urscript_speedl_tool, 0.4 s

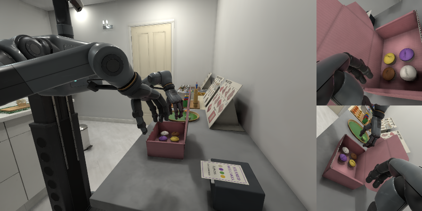R -25 165 421, 23 97 -2, 49 -10 86, 62, tips 16 7 124, 27 86 125, 6 86 125, -16 86 121. L 83 249 758, 10 99 8, -43 -3 90, 54, tips 17 -11 124, 27 -82 125, 6 -82 125, -13 -40 66. Base. Camera 362, -1 25 97, 100 2 0

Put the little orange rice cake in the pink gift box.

speedl(in_tool([0.000, 0.000, 0.000, 0.00, 0.00, 0.00]), a=5) # right
rq_move(89) # right
set_thumb([0.000, 0.000, 0.000]) # right
set_index([0.000, 0.000, 0.000]) # right
set_middle([0.000, 0.000, 0.000]) # right
set_ring([0.000, 0.000, 0.000]) # right
speedl(in_tool([-0.151, 0.184, 0.027, -0.05, 0.25, -0.05]), a=5) # left
rq_move(103) # left
set_thumb([-0.002, 0.003, 0.000]) # left
set_index([0.000, -0.003, 0.000]) # left
set_middle([0.000, -0.005, 0.000]) # left
set_ring([0.000, 0.000, 0.000]) # left
set_base([0.000, 0.000, 0.000])
